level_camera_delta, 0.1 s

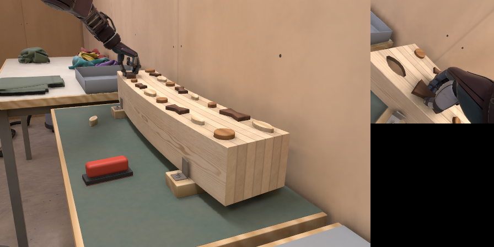R -200 206 1220, 5 100 0, 93 -4 36, 13, tips 12 26 104, 20 51 106, 5 51 105, -9 36 47, -18 35 42. Base. Camera 1126, 0 31 95, 100 -1 0

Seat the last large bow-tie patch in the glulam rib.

R500503499500500500487t503520493i499490497m499491496r500500500l501499501 B500500500
